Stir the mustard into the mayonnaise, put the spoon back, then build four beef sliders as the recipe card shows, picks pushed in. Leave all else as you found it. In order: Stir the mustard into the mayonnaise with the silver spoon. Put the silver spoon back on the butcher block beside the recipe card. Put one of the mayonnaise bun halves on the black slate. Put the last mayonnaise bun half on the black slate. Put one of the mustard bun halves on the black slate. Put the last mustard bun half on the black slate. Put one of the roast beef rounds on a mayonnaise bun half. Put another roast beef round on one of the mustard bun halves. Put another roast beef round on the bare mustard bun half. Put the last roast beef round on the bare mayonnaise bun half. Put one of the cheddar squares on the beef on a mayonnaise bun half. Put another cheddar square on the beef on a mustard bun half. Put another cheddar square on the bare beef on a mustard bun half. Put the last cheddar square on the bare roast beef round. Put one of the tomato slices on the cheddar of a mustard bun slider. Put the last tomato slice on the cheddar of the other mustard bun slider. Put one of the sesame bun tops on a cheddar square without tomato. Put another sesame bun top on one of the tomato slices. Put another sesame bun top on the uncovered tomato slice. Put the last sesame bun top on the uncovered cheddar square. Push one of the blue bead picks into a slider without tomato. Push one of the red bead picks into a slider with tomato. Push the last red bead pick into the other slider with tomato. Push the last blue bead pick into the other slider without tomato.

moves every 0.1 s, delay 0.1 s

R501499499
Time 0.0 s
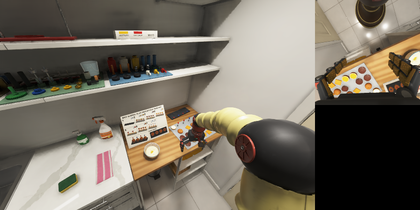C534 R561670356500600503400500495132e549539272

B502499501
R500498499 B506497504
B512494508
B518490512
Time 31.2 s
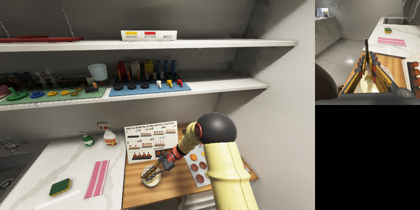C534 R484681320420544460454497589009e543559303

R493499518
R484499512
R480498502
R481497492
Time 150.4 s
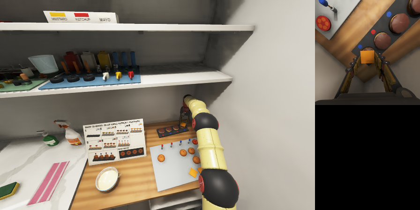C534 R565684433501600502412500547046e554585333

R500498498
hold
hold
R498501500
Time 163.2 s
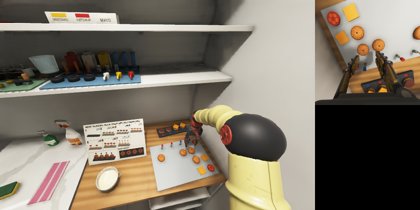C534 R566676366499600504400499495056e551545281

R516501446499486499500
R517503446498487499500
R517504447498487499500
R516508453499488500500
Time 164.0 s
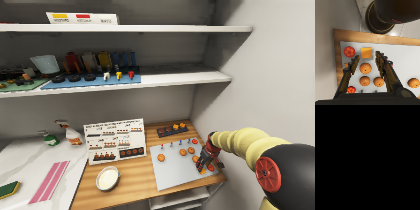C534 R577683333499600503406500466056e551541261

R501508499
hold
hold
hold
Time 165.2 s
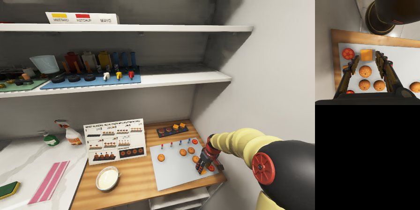C534 R577686332499600502406499465056e552542263

R501505500
R501511501
R501514501
R501513500
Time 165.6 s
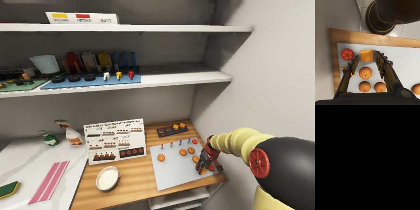C534 R577690333498600502406499465056e553543267

R501509499
R501505499
hold
hold
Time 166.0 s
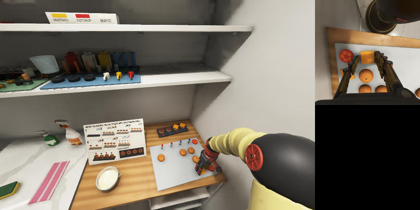C534 R578693333499600502406500465056e554544269

R500501498500499500490
R500501498500499500490
R500501499500500500490
hold
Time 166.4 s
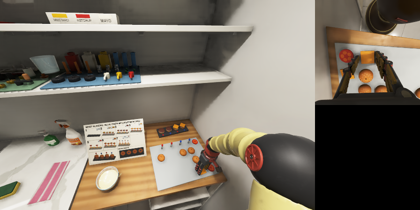C534 R578693333499600502406500465054e554544269

R500501499500500500490
hold
hold
R500502498500500500496
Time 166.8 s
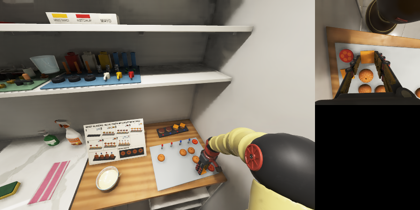C534 R578693334499600502406500465047e554544269

hold
hold
hold
hold
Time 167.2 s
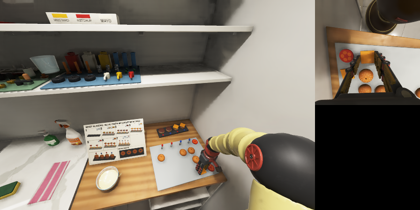C534 R578693334499600502406500465046e554544269

R500492498
R498482500
R492471509500501500500
R485468519500503500500
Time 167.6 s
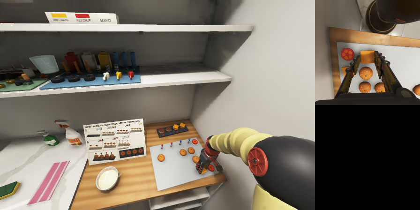C534 R576687335499600503406500465046e552542265

R477473531500507500500
R471480539500510501500
R468486542500512501500
R467488543501512501500
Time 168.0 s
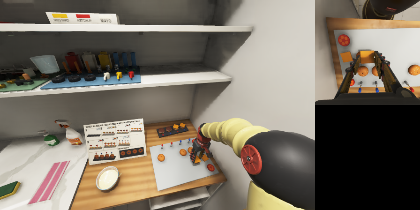C534 R565678350500600502402500478046e550542270

R467492542501512501500
R467494541501513501500
R466497541501513501500
R467499541501512501500
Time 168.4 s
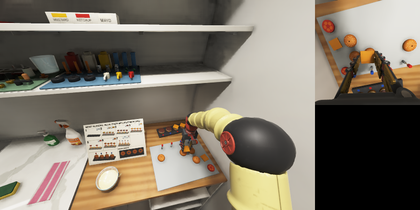C534 R551675368500600502400500497046e546545283

R468500541501512501500
R469499542501513501500
R468498542501513501500
R467499542501513500500
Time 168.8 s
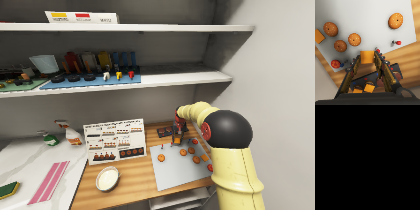C534 R537675386501600502401500516046e542552297

R467500542501512500500
R468500543501512501500
R469502543501512501500
R470505541501512501500
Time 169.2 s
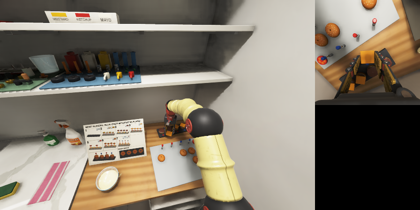C534 R523676404501600501406501533046e535562311

R472507537502511501500
R476508530502510501500
R485510520501506500500
R493511511501503500500
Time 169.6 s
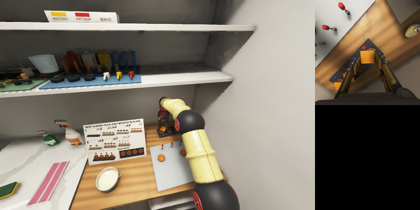C534 R513680417502600502411501546046e530572322

R498510504
R501506501
R502502499
hold
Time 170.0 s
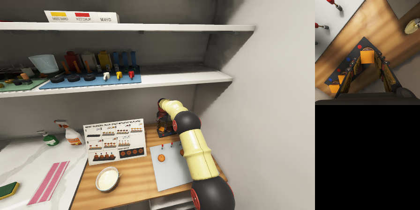C534 R512684419502600502412500547046e530574323

hold
hold
hold
hold
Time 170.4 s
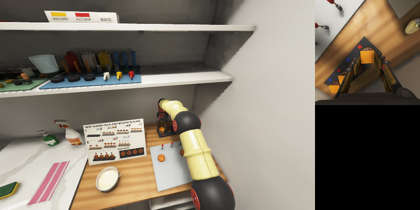C534 R512684419502600502412500547046e530574323

R502498499
hold
hold
hold
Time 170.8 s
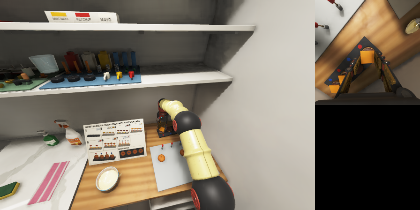C534 R512684419502600502412500547046e530574324

R500501499
R499504499500500501514
R499503499500500501510
hold
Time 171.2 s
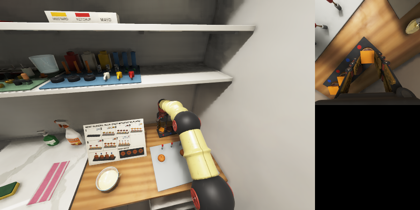C534 R512686419501600502412500547047e530575324

hold
hold
hold
hold
